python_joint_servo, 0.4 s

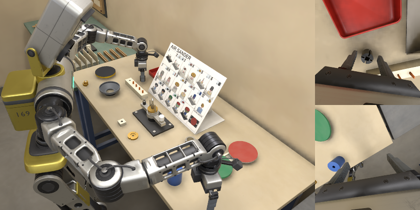R joints 86 63 -78 73 86 -98 9, 487 -452 161, 0 0 -100, 0 -100 0, 110. L joints 80 67 -96 76 90 -74 -1, 457 467 27, 0 0 -100, -16 -99 0, 60. Torso joints 436. Base. Camera 220 -947 934, 18 77 -62, 97 -22 0
right.servo_j([1.504, 1.100, -1.364, 1.272, 1.498, -1.705, 0.166])
right.gripper.move(0.110)
left.servo_j([1.399, 1.175, -1.682, 1.324, 1.570, -1.297, -0.010])
left.gripper.move(0.060)
torso.move(0.436)
base.move(0.000, 0.000, 0.000)

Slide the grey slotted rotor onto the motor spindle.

left.servo_j([1.397, 1.182, -1.680, 1.333, 1.568, -1.290, -0.007])
left.gripper.move(0.022)
